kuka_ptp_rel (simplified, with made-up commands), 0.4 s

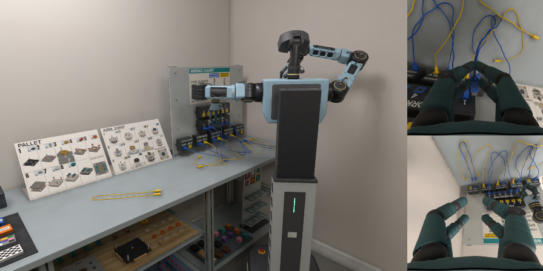R joints 133 40 -87 115 110 -74 -48, 403 -17 530, 45 37 -81, -64 77 0, 25, tips 19 -20 131, 19 20 131, -19 20 131, -19 -20 131. L joints 69 95 -72 114 90 -87 -10, 374 441 243, 0 0 -100, -87 49 0, 0, tips 19 4 131, 19 -5 132, -19 -13 131, -19 12 131. Torso joints 836. Base. Camera -1465 305 626, 96 12 -25, 12 -99 -2

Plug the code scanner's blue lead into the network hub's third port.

R: PTP_REL {A1 0.19, A2 -0.03, A3 0.13, A4 0.14, A5 0.11, A6 -0.09, A7 0.22}
R: GRIP(25.0)
L: PTP_REL {A1 -0.35, A2 -15.67, A3 -1.61, A4 -12.66, A5 -5.78, A6 0.42, A7 -4.47}
